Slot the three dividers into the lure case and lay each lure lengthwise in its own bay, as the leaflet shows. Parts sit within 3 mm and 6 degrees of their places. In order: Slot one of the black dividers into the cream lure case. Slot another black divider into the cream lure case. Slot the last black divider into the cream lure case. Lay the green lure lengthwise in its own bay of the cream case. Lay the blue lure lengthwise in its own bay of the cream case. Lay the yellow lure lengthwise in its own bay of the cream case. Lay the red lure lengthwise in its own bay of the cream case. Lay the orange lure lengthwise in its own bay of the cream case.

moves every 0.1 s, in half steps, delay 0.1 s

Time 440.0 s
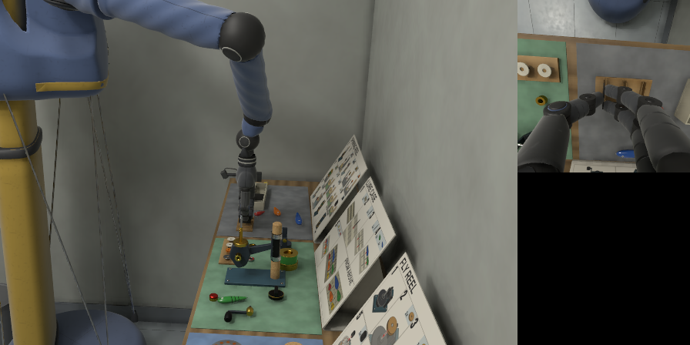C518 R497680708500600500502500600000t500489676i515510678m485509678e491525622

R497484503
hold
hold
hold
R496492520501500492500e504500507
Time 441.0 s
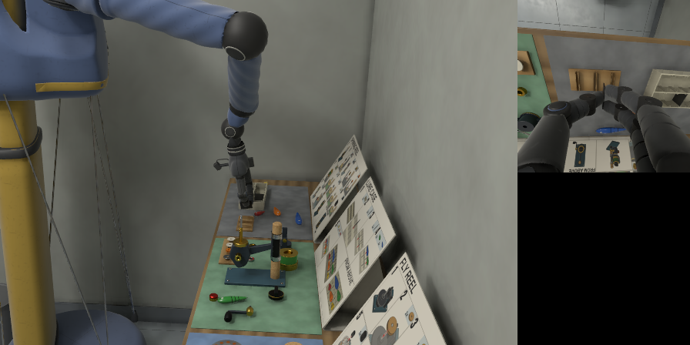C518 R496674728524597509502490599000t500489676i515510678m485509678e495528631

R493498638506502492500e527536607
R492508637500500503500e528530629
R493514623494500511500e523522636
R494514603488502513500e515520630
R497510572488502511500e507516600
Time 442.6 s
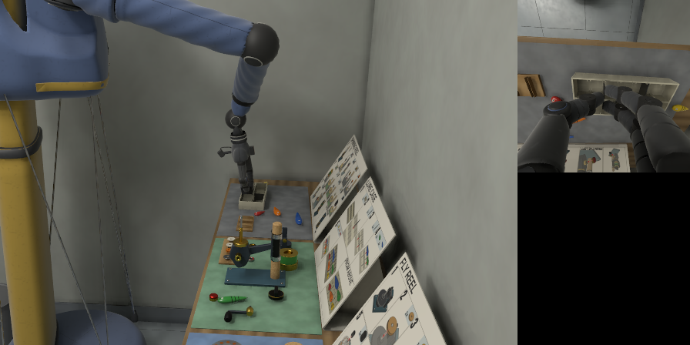C518 R495679768518598503503496600000t500489676i515510678m485509678e502537674

R498506501
R497504503
R497502503
R496500501
R494498500
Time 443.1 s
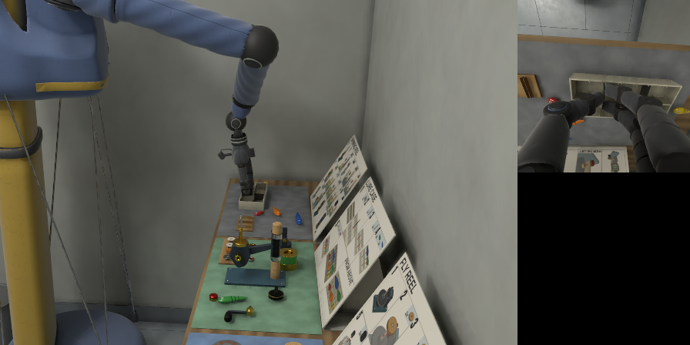C518 R495680768517598504503496600000t500489676i515510678m485509678e501538675

R496500501501500504500
R498500501501500510500
R503502500500500516500
R504504502501500520500
R504508502500500518500
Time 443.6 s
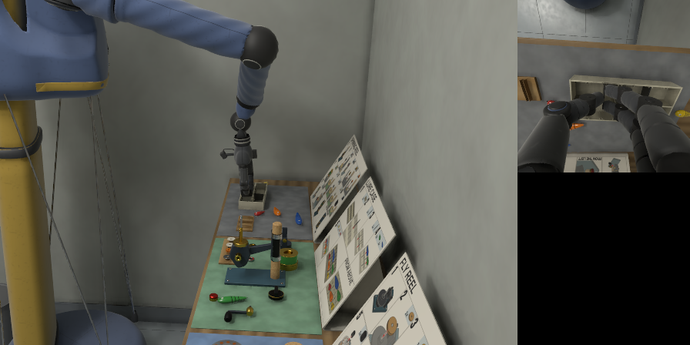C518 R495682768507600504503495600000t500489676i515510678m485509678e501539672

R504508502500500516500
hold
hold
hold
Rt500506497i500495498m500494497
Rt500502499i500498499m500498499
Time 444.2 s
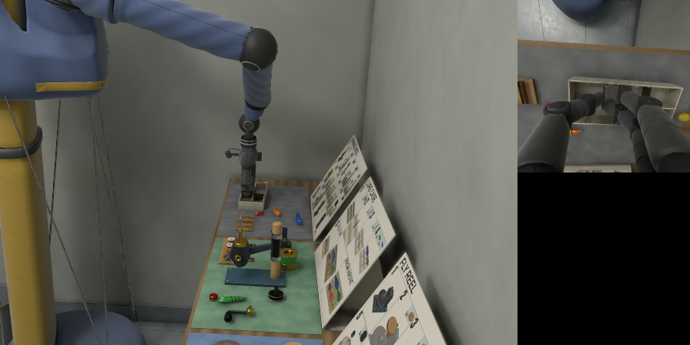C518 R496683768500600505504495600000t500489676i515510678m485508678e501540672

Rt500499500i500501500m500501500
Rt500498500i500502500m500502500
Rt500497500i500504500m500504500
Rt500496500i500505500m500505501
Rt500494500i500506500m500510501
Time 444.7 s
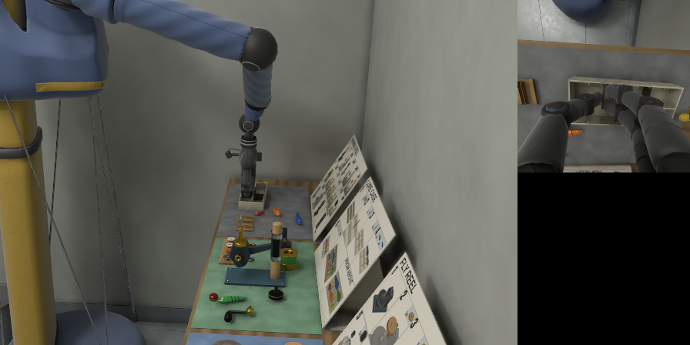C518 R496683768500600505504495600003t500486676i515512678m485509677e501540672

Rm500511501
Rt500497500m500512502
Rm500509502
Rm500507502
hold
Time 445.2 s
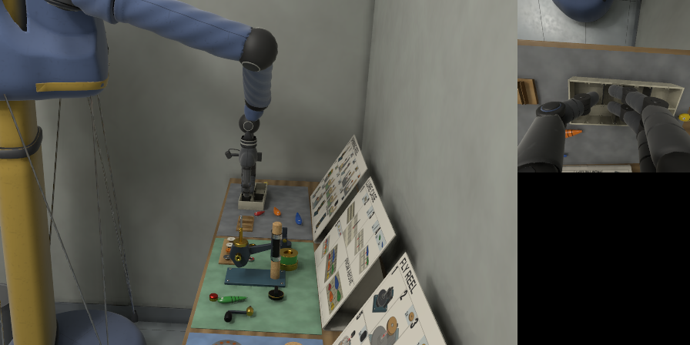C518 R496683768500600505504495600015t500481676i515517678m485519677e501540672

Rm500505502
R498500501m500504502
hold
R498496501m500503502e501494504
R498480501
R498464501m500501502
R497456500m500497499
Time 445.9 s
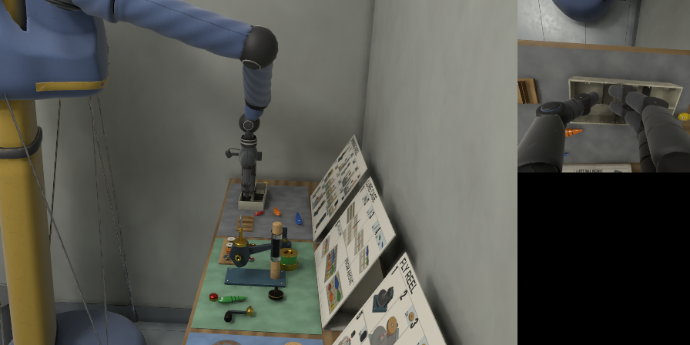C518 R496680768500600505504495600017t500481676i515517678m485522679e501537671

R497462500m500496499
R498478501
R500490503m500498499
hold
hold
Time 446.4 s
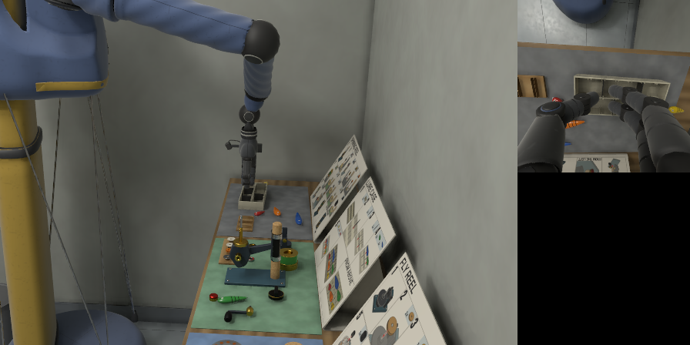C518 R496674768500600505504495600015t500481676i515517678m485519678e502535670

Ri500501500
Rt500490505i500511504m500510504
Rt500470508i500532507m500534507
Rt500448505i500557504m500555504
Rt500442497i500560497m500556498
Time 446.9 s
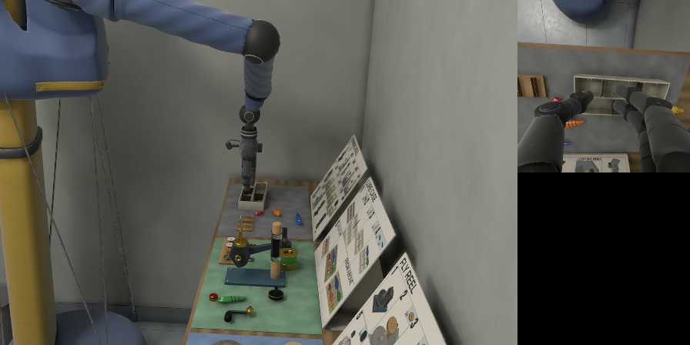C518 R496674768500600505504495600052t500463683i515536684m485537684e502535670

Rt500458494i500544493m500541494
Rt500476494m500524494
Rt500487496
hold
R497494500t500497499
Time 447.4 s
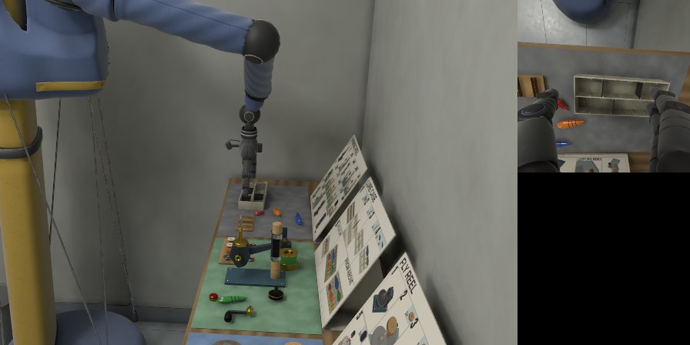C518 R496674768500600505504495600152t500407677i515590678m485590678e502535670

R497480500502500496500t500501500
R496462498503500492500e504478480
R496434495507498486500e506460468
R495410491510498481500e506446455
R493394474509492476500e504436441
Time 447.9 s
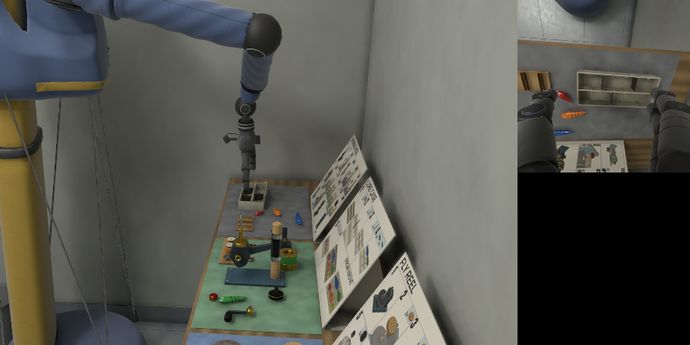C518 R496664767508599508503491600152t500408677i515590678m485590678e503530666

R492392451505486475500e501432428
R491412420499476477500e493436410
R492438393493468482500e483444398
R491460378487462488500e475456389
R493470373484462490500e468462390
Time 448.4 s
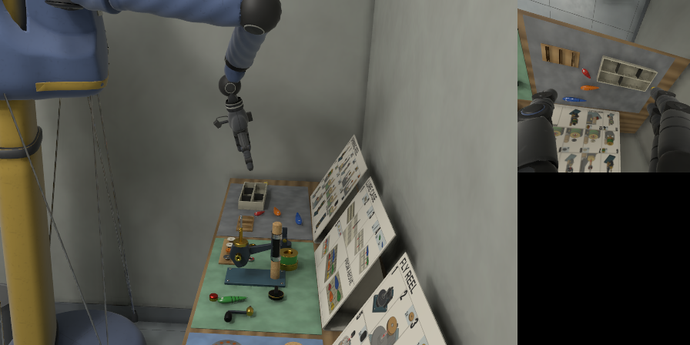C518 R495641744525596513477493597152t500408677i515590678m485591678e500510639

R492480369482462492500e460468387
R490484370481462493500e454474386
R490488373479462494500e449480390
R490492373479462494500e444482387
R493494371480462496500e430480383
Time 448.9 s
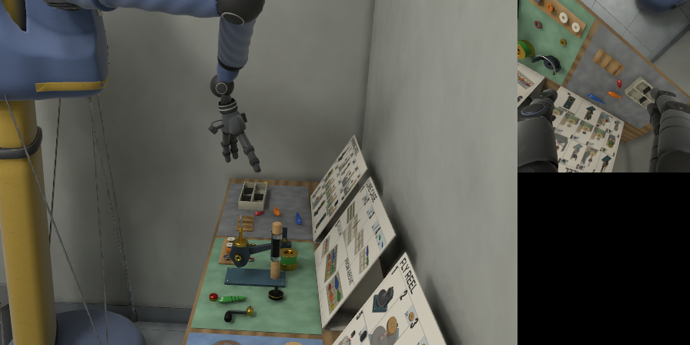C518 R493637709528596506444511582152t500408677i515590678m485591678e487503609

R493494371479462497500e423484387
R493496371477462498500e415492391
R493498371479462500500e407494387
R493500371479462500500e401498390
R495496369479462500500e394498394
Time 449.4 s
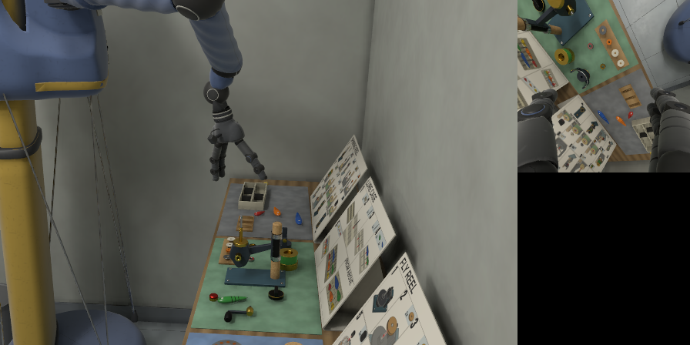C518 R492637673528596499419525553152t500408677i515590678m485591678e464500580

R498496369479460500500e383500400
R500498372479462500500
R503498373477462501500
R504496371479462503500
R510496372479462503500e382514438
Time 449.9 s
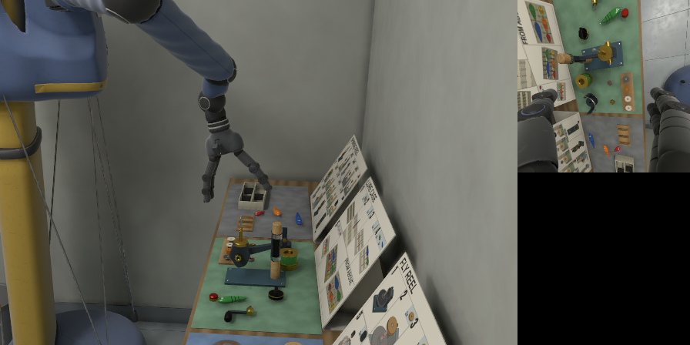C518 R492637638528595491406530515152t500408677i515590678m485591678e432502556

R517498374479462503500e393514450
R536500381481462503500e415514463
R553506387484466503500
R564532409491470505500
R563566429499476508500
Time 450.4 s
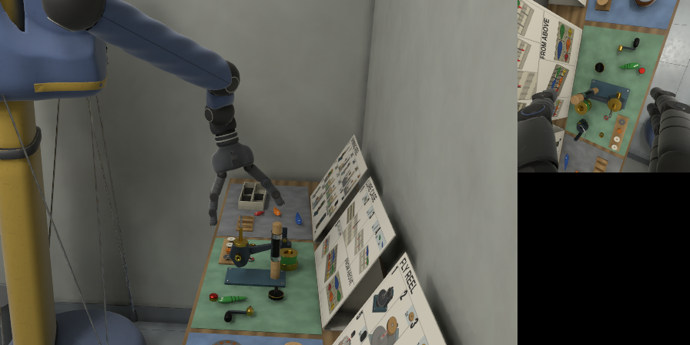C518 R503640607528595487405525480152t500408677i515590678m485591678e414505548

R547598454509484511500
R527614476515490511500
R511610488516494510500
R503592495516496510500e566512533
R500566497514498507500e551514528
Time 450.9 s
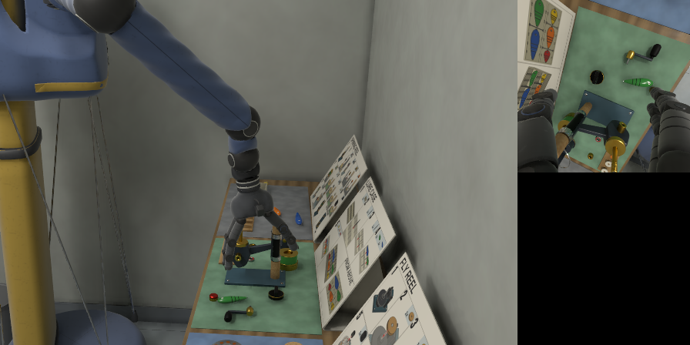C518 R510669599517599500405517473152t500408677i515590678m485591678e430506555

R500542500508498503500e527520516
R496520501
hold
R498496504
hold
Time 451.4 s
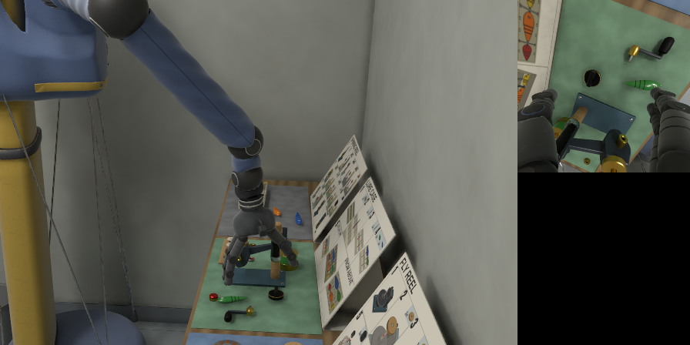C518 R511675599516599504405516473152t500408677i515590678m485591678e433508557

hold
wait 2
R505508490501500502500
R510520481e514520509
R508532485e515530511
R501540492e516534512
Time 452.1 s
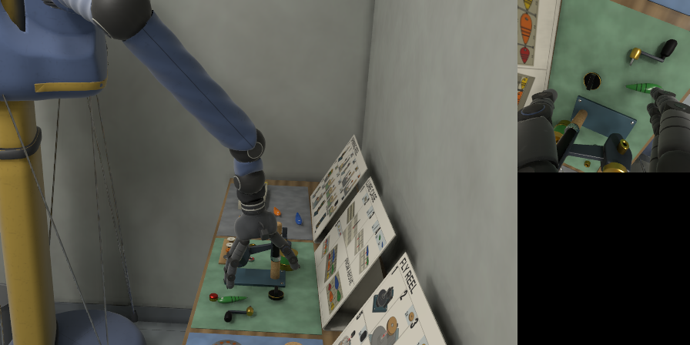C518 R512677597515599505405515473152t500408677i515590678m485591678e434510558

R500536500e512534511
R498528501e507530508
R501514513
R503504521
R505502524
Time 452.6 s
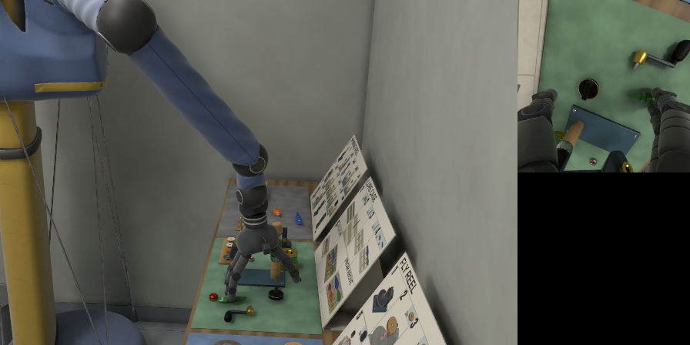C518 R513686597513599504405514472152t500408677i515593677m485592678e437517561

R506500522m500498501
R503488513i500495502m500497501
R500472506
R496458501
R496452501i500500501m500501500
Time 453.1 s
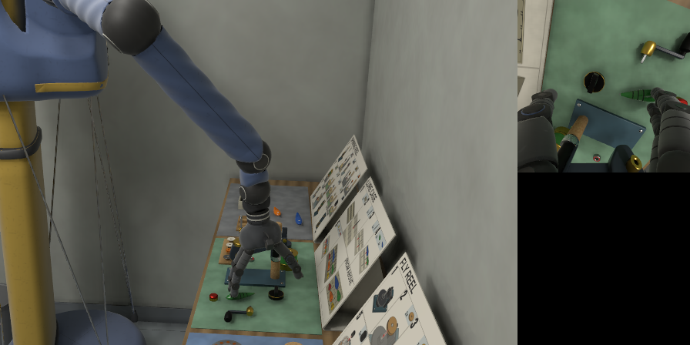C518 R514683600514599504405515473152t500408677i515590678m485590678e436515559

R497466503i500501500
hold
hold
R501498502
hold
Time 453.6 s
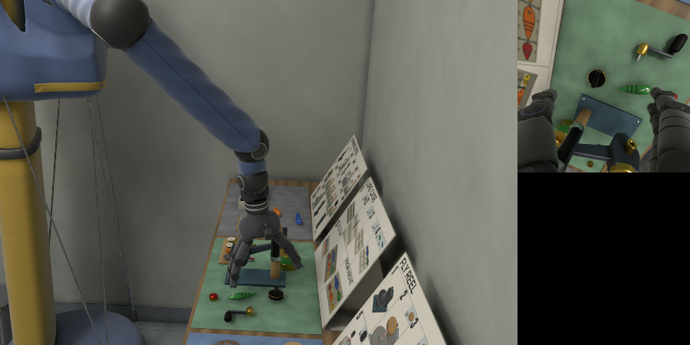C518 R514678601515599505405515473152t500408677i515590678m485591678e434514558

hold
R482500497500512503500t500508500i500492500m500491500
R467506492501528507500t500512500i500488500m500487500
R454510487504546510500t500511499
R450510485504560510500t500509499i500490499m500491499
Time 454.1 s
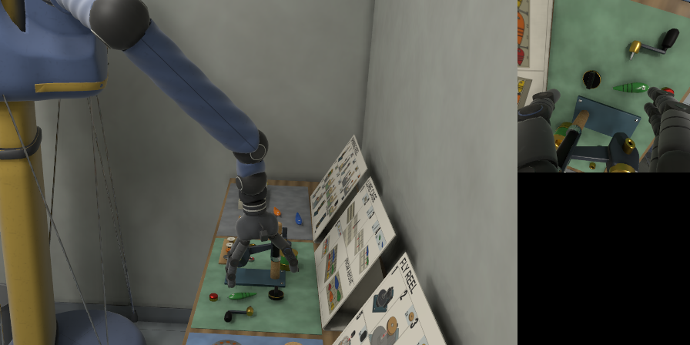C518 R510679599512599504402512487141t500417677i515581679m485580679e432514557

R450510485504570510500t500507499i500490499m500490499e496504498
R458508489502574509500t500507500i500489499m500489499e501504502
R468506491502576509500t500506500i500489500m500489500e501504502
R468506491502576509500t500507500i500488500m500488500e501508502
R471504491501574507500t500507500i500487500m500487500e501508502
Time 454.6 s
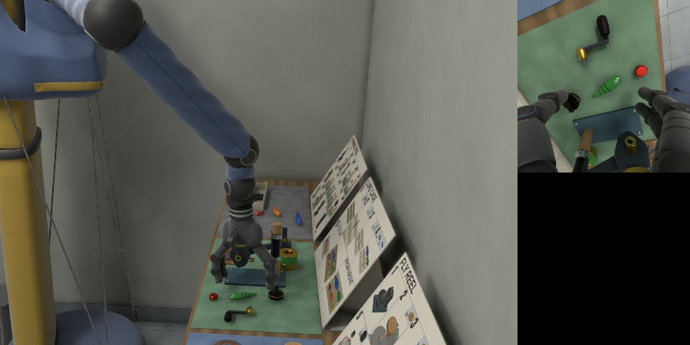C518 R499682596505600501414504552114t500428676i515565678m485565678e430515556

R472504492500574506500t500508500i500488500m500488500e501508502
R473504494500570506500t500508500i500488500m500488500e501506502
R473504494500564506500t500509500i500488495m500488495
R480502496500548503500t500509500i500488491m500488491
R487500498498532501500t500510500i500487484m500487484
